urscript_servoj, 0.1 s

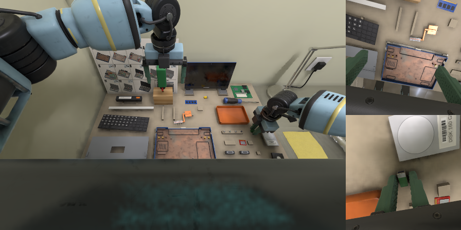R joints 80 62 -97 94 -103 66 -55, 431 -398 836, 0 -1 -100, -100 0 0, 20. L joints 108 12 -90 78 -84 92 -114, 498 25 1092, 0 0 -100, 0 -100 0, 110. Torso joints 503. Base. Head 0 54. Camera 106 0 1418, 58 0 -81, 0 -100 0
servoj([1.4029, 1.0804, -1.6940, 1.6353, -1.7938, 1.1471, -0.9576]) # right
rq_move(209) # right
servoj([1.8810, 0.2152, -1.5735, 1.3665, -1.4655, 1.6143, -1.9867]) # left
rq_move(0) # left
set_torso([0.503])
set_base([0.000, 0.000, 0.0000])
set_head([-0.0010, 0.9491])

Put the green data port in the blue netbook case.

servoj([1.4030, 1.0796, -1.6940, 1.6374, -1.7951, 1.1477, -0.9545]) # right
rq_move(255) # right
set_head([-0.0021, 0.9492])
